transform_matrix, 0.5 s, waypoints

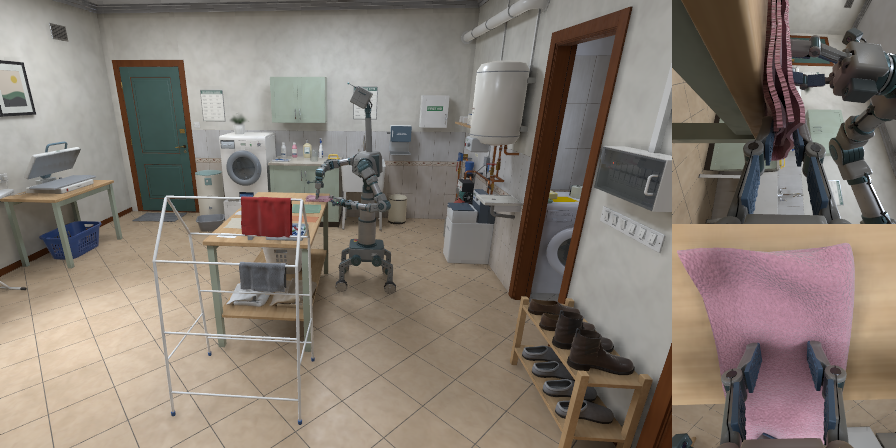R 451 48 849, 11 0 -99, -1 -100 0, 49. L 330 78 840, 79 -61 5, -4 3 100, 20. Base. Camera 43 3288 1711, 7 -94 -32, -100 -7 0
right matrix: 0.994 -0.010 0.107 0.451 -0.011 -1.000 0.002 0.048 0.107 -0.003 -0.994 0.849; gripper: 0.049
left matrix: 0.611 -0.043 0.791 0.330 0.792 0.028 -0.610 0.078 0.004 0.999 0.051 0.840; gripper: 0.020
base: 0.000 0.000 0.000

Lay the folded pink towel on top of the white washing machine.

right matrix: 0.994 -0.010 0.104 0.450 -0.010 -1.000 0.001 0.048 0.104 -0.002 -0.995 0.847
left matrix: 0.611 -0.042 0.791 0.330 0.792 0.029 -0.610 0.077 0.002 0.999 0.051 0.841; gripper: 0.005
